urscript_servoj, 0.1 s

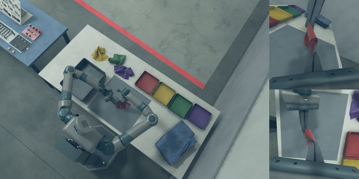R joints 98 25 -96 109 96 -85 -3, 543 -62 969, 0 0 -100, 100 -7 0, 3. L joints 84 42 -113 119 111 -17 -10, 479 -8 876, -5 -83 -56, -85 -27 46, 3. Torso joints 685. Base. Camera 52 -410 2976, 30 16 -94, 59 -81 5
servoj([1.7125, 0.4390, -1.6729, 1.9067, 1.6753, -1.4914, -0.0487]) # right
rq_move(250) # right
servoj([1.4718, 0.7374, -1.9731, 2.0687, 1.9299, -0.2996, -0.1785]) # left
rq_move(248) # left
set_torso([0.685])
set_base([0.000, 0.000, 0.0000])

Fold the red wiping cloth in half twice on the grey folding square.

servoj([1.7025, 0.4414, -1.6783, 1.9281, 1.6623, -1.4839, -0.0296]) # right
rq_move(248) # right
servoj([1.5034, 0.7268, -2.0245, 2.0944, 1.9039, -0.2736, -0.0878]) # left
rq_move(251) # left
set_base([0.000, 0.000, -0.0001])
